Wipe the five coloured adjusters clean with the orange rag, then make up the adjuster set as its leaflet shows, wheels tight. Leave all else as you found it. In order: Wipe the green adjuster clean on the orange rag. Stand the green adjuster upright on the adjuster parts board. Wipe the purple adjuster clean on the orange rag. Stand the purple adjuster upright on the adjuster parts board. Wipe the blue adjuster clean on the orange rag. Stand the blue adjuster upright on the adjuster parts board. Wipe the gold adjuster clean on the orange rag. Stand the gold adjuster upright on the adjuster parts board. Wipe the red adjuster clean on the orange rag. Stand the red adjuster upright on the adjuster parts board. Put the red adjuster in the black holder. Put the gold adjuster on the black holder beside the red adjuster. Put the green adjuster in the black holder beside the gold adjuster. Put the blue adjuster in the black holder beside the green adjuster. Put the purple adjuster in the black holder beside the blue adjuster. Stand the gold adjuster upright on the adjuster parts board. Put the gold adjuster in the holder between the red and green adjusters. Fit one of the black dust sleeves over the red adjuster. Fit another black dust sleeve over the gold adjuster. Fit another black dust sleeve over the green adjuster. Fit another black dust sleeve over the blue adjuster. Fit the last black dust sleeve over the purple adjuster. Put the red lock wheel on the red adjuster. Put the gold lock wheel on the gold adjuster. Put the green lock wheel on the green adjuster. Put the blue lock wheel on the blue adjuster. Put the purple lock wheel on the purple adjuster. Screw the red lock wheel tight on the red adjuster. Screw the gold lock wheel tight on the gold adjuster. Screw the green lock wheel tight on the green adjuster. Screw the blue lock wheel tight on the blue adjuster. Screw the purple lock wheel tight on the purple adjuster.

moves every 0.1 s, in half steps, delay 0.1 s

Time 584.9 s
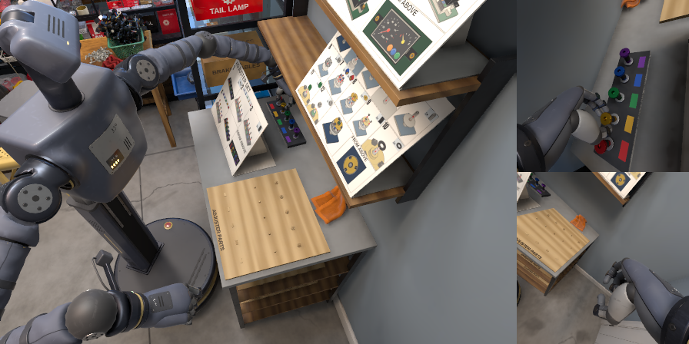C554 R451687290500600500592500539011t517528607i517566608m506543574r490540566l479539560e359665255 L521756530486599504406486531026t515474624i524433625m506433625r490458556l478458551e439667516

L500492500501432498500m500499500r500501504
L502496501501436498500m501499500r500501503l501502503
L502498501498438499500r500501507l501502506
L502500501498438499500r500501505
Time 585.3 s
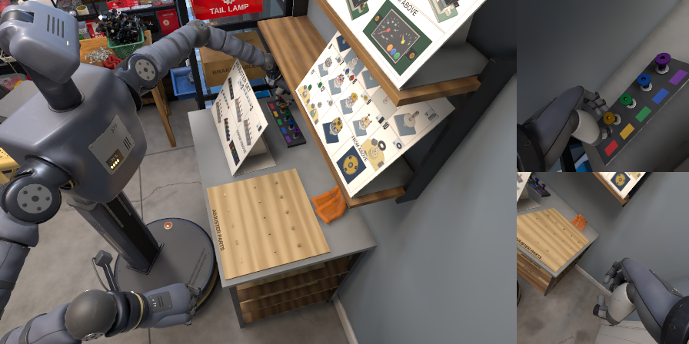C554 R451687290500600501592500539011t517528607i517566608m506543574r490540566l479539560e359665255 L521755530486599498402486484028t515475624i524431625m506432625r490459560l478460553e437662518

L499500502500434500500m500499500r500501504
L499498502500424500500r500500502l500500502
L499500502500414500500r500500502
L499500502500404500500l501500502
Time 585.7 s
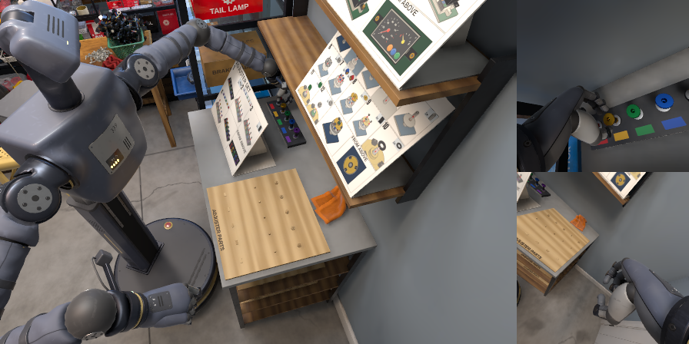C554 R451687290500600500592500538011t517528607i517566608m506543574r490540566l479539560e359665255 L521755530489599491423486438029t515475624i524431625m506431625r490460565l478461558e438663518

L499502502500394500500
L499504504502388501500
L497508501499388502500
L496512499499390502500e562542448
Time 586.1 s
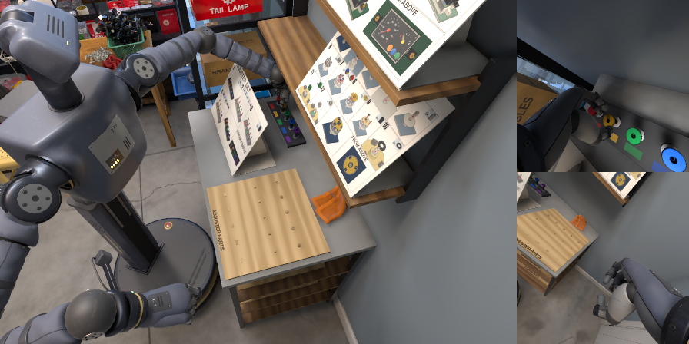C554 R451687290500600500592500538011t517528607i517566608m506543574r490540566l479539560e359665255 L521755531499599486488486402029t515475624i524431625m506431625r490460566l479461560e446671511

L497514497499400502500
L497508497499438502500
L497504497
L498500499500496500500
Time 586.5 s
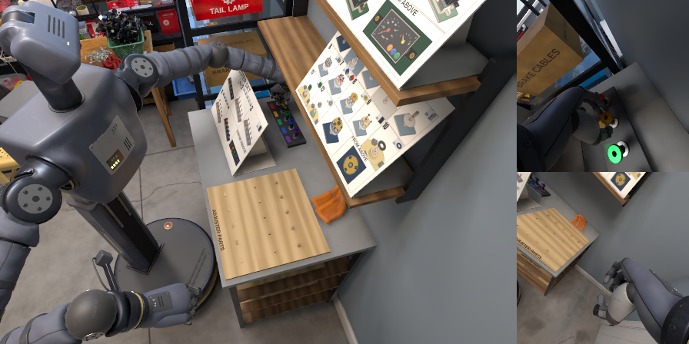C554 R451687290500600500592500538011t517528607i517566608m506543574r490540566l479539560e359666255 L521758531506599487543486411029t514475624i524431625m506431625r490460566l479461560e454676504

hold
L500500500
hold
hold
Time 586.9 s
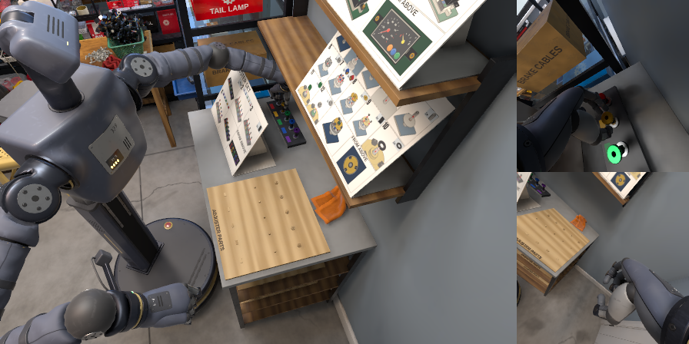C554 R451687290500600500592500539011t517528607i517566608m506543574r490540566l479539560e359666255 L521758531506599487544486411029t514475624i524431625m506431625r490460566l479461560e454676504

hold
hold
L500492500
L500482500
L499476502500502500500
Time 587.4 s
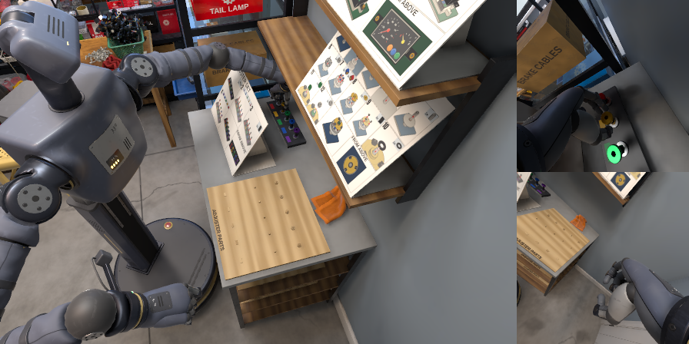C554 R451687290500600500592500538011t517528607i517566608m506543574r490540566l479539560e359666255 L521756531506599487544486411029t514475624i524431625m506431625r490460566l479461560e454675504

L497474501502510501500
L501482498502532501500
L501492498504556501500
L501500496504568501500
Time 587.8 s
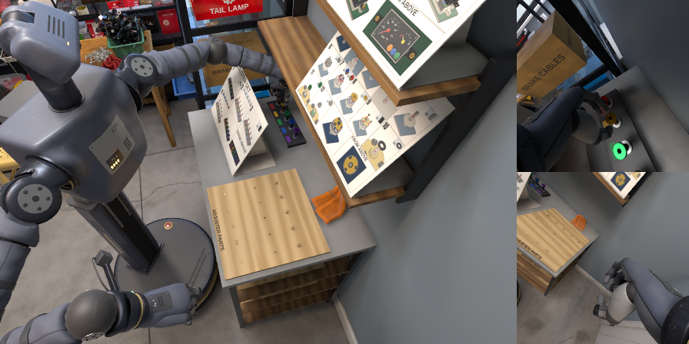C554 R451687290500600501592500538011t517528607i517566608m506543574r490540566l479539560e359666255 L521752530504599487529487405029t514475624i524431625m506431625r490460566l479461560e450671509

L501500496504572500500
L501500496503572499500
L500498496503570499500
L500498496503560499500
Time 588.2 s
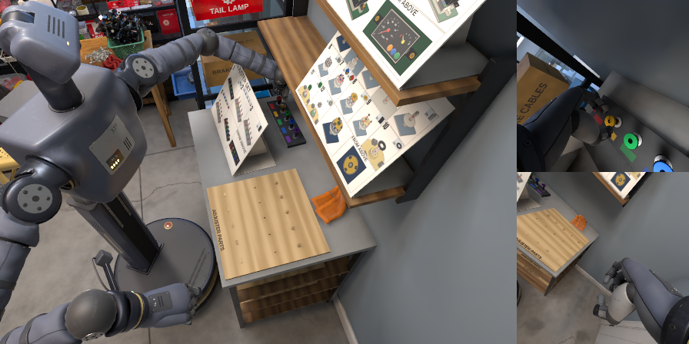C554 R451687290500600501592500539011t517528607i517566608m506543574r490540566l479539560e359666255 L521752530498599490477490403029t514475624i524431625m506431625r490460566l479461560e442666515

L499500497503548499500
L500500500501528498500
hold
hold
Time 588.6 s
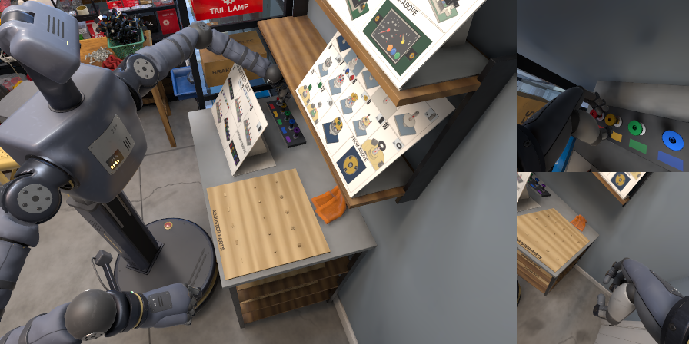C554 R451687290500600501592500539011t517528607i517566608m506543574r490540566l479539560e359666255 L521752529496600493450492414029t514475624i524431625m506431625r490460566l479461560e439663517

L500506500t501504500i500495500m500496500
L500512500t501507500i500493500m500494500
L500516500m500494500
L500518500t500504500
